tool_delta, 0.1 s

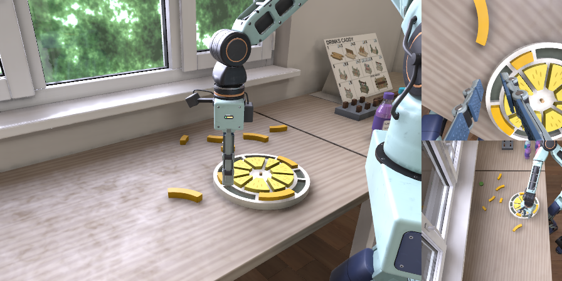R 39 383 658, 1 100 0, 5 0 100, 35. Base. Camera 466, 0 42 91, 100 0 0

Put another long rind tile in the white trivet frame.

R547506501500501514500 B500500500
